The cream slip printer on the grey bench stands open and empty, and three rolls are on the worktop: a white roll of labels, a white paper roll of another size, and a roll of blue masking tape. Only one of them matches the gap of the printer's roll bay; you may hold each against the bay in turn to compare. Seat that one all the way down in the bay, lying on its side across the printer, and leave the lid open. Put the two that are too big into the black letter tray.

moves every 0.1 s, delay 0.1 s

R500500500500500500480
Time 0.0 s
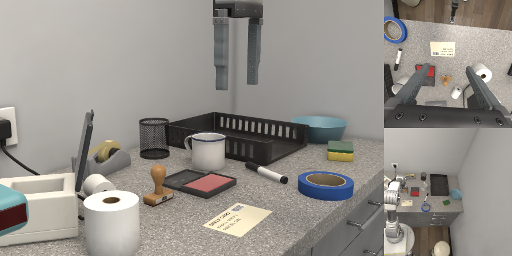C512 R517523426500600500438500421080e573416378

R497500502500501501500
R493501505500503503500
R486502510500505505500
R480503515501507506500
R473504518501508508500
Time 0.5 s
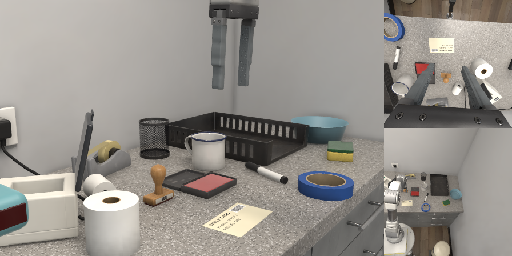C512 R513524429495600500435497424060e572417379

R469507520501509509500
R467509520500509510500
R466511520501509510500
R466512519501509509500
R466513517501509508500
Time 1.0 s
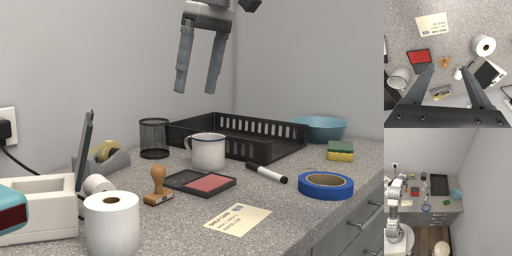C512 R498528439480598503425487435060e566421387

R467515516501508508500
R467516516501507507500
R467518515501506506500
R467519513501504504500
R470521511501504503500
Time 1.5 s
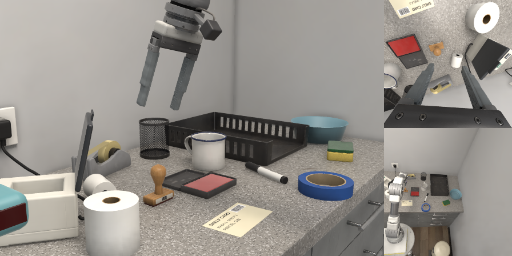C512 R481536446470595507419479445060e556429395

R471523510501503503500
R472526508501503503500
R473528505501502503500
R475530503501502502500
R479532503
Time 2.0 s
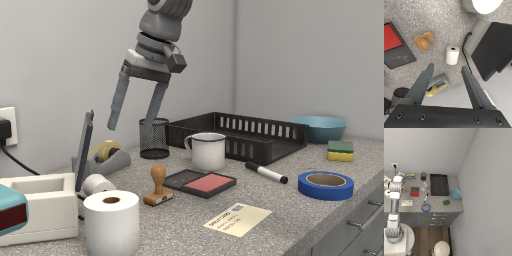C512 R467549450467594510418476448060e545440400

R482531502
R486529502
R490522501
R493516500
R496509500
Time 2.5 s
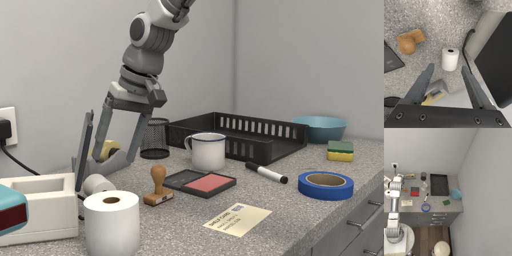C512 R459562451467594510417476449060e537451404

hold
hold
R500501500
R499503501
R497506502
R495510502
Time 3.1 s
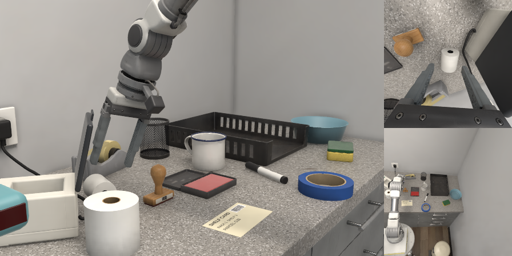C512 R458564451466594510418476449060e535453404

R494514501
R493516501
R493518501
R493518502
R494519502
